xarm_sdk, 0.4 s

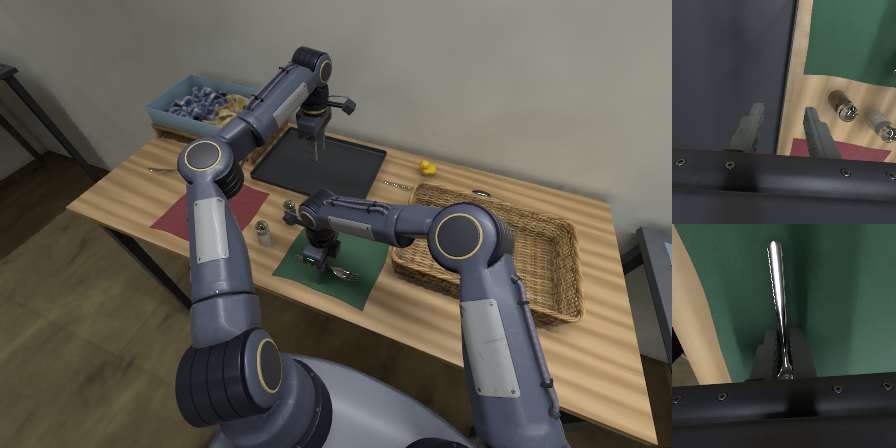R 398 239 16, -1 0 -100, 100 3 -1, 12. L 619 359 193, 0 0 -100, -100 -9 0, 40. Base. Head 25 52. Camera 42 34 717, 56 26 -79, 42 -91 0
right.set_servo_cartesian([397.8, 239.4, 16.0, -179.6, -0.3, 91.5])
right.set_gripper_position(94)
left.set_servo_cartesian([619.1, 359.3, 193.0, -179.9, -0.2, -85.0])
left.set_gripper_position(312)
base.move(0.0, 0.0, 0.0)
head.move(25.0, 52.0)

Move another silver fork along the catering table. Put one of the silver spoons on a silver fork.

right.set_servo_cartesian([397.3, 239.7, 23.6, -179.6, -0.3, 91.5])
right.set_gripper_position(170)
left.set_servo_cartesian([619.0, 359.4, 193.0, -179.9, -0.2, -85.0])
